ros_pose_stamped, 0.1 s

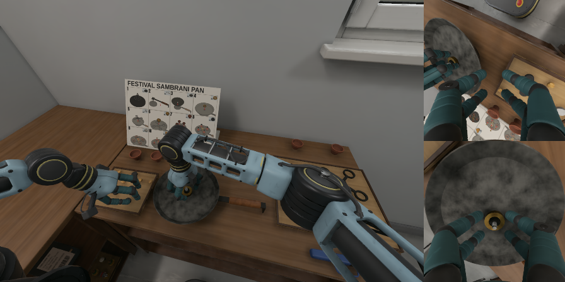R 392 162 75, 0 0 -100, 87 -50 0, 33, tips 19 -25 130, 19 25 131, -19 25 131, -19 -25 131. L 324 314 106, 26 -38 -89, -31 84 -45, 23, tips 19 19 131, 19 -20 131, -19 -19 131, -19 20 131. Base. Head 12 45. Camera 132 20 586, 69 15 -71, 21 -98 0
right_pose: {position: {x: 0.3917, y: 0.1621, z: 0.0752}, orientation: {x: 0.866, y: 0.501, z: -0.001, w: 0.002}}
right_gripper: {position: 0.0332}
right_thumb: {thumb_x: 0.0188, thumb_y: -0.0246, thumb_z: 0.1305}
right_index: {index_x: 0.0186, index_y: 0.0248, index_z: 0.1308}
right_middle: {middle_x: -0.0186, middle_y: 0.0248, middle_z: 0.1309}
right_ring: {ring_x: -0.0186, ring_y: -0.0246, ring_z: 0.1308}
left_pose: {position: {x: 0.3244, y: 0.3138, z: 0.1062}, orientation: {x: -0.184, y: 0.954, z: -0.217, w: 0.096}}
left_gripper: {position: 0.0229}
left_thumb: {thumb_x: 0.0187, thumb_y: 0.0193, thumb_z: 0.1310}
left_index: {index_x: 0.0186, index_y: -0.0197, index_z: 0.1313}
left_middle: {middle_x: -0.0186, middle_y: -0.0195, middle_z: 0.1310}
left_ring: {ring_x: -0.0186, ring_y: 0.0196, ring_z: 0.1313}
base: {forward: 0.0000, left: 0.0000, turn_left: 0.000}
head: {pan: 0.210, tilt: 0.784}

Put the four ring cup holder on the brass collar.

right_pose: {position: {x: 0.3960, y: 0.1475, z: 0.1166}, orientation: {x: 0.866, y: 0.500, z: -0.001, w: 0.002}}
right_gripper: {position: 0.0338}
right_thumb: {thumb_x: 0.0188, thumb_y: -0.0246, thumb_z: 0.1304}
right_index: {index_x: 0.0186, index_y: 0.0249, index_z: 0.1308}
right_middle: {middle_x: -0.0186, middle_y: 0.0246, middle_z: 0.1310}
right_ring: {ring_x: -0.0186, ring_y: -0.0249, ring_z: 0.1307}
left_gripper: {position: 0.0233}
left_thumb: {thumb_x: 0.0187, thumb_y: 0.0189, thumb_z: 0.1308}
left_index: {index_x: 0.0186, index_y: -0.0196, index_z: 0.1314}
left_middle: {middle_x: -0.0186, middle_y: -0.0203, middle_z: 0.1308}
left_ring: {ring_x: -0.0186, ring_y: 0.0199, ring_z: 0.1314}
base: {forward: -0.0001, left: 0.0001, turn_left: 0.000}
